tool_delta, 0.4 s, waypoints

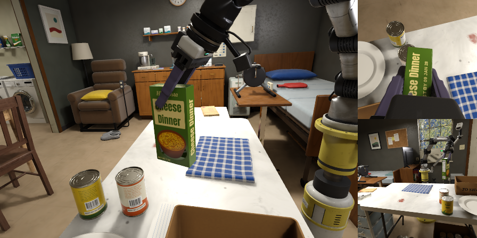R -32 97 401, -52 80 30, 50 0 86, 35. Camera 419, -2 34 94, 100 6 0

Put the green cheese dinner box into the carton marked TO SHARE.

R439434454512500486496
